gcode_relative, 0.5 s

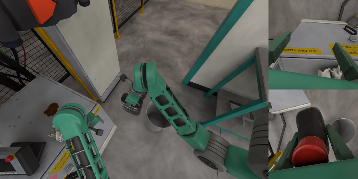R 400 -224 1048, 26 6 -96, 23 -97 0, 57. L 476 6 944, 0 0 -100, 0 100 0, 104. Base. Head -52 59. Camera 242 -53 1539, 32 -40 -86, -78 -62 0

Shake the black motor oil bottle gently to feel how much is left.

T1 G91 G1 X0.0 Y0.0 Z0.0 A0.0 B0.0 C0.0 S47.5
M100 (base) 4.5 -23.7 -16.5
